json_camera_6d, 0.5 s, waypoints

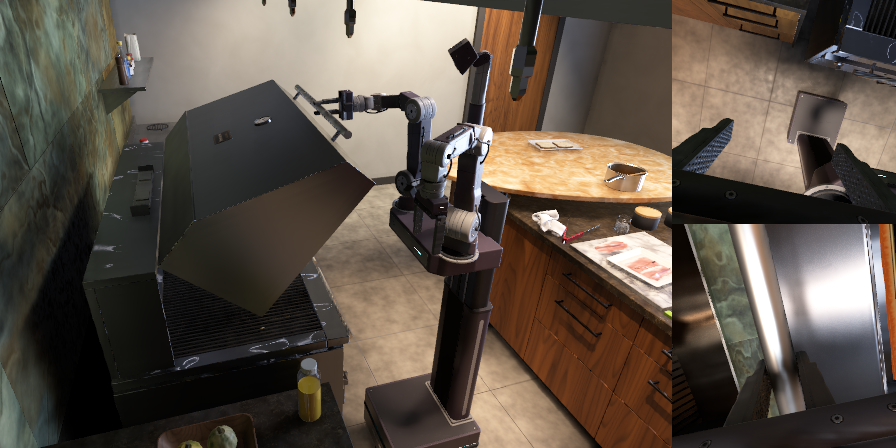R -75 -461 1855, -96 16 -24, 2 88 48, 29. L 261 45 1347, -1 88 47, -29 -45 84, 110. Camera 2082, 1 -88 -47
{"right": {"position": [-0.075, -0.461, 1.855], "rotation": [-0.287, -0.455, 0.843, 0.023, 0.876, 0.481], "gripper": 0.029}, "left": {"position": [0.261, 0.045, 1.347], "rotation": [-0.957, 0.130, -0.259, -0.290, -0.453, 0.843], "gripper": 0.110}}

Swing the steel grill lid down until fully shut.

{"right": {"position": [-0.054, -0.400, 1.895], "rotation": [-0.290, -0.455, 0.842, -0.002, 0.880, 0.475], "gripper": 0.025}, "left": {"position": [0.262, 0.045, 1.347], "rotation": [-0.957, 0.130, -0.259, -0.290, -0.453, 0.843], "gripper": 0.110}}
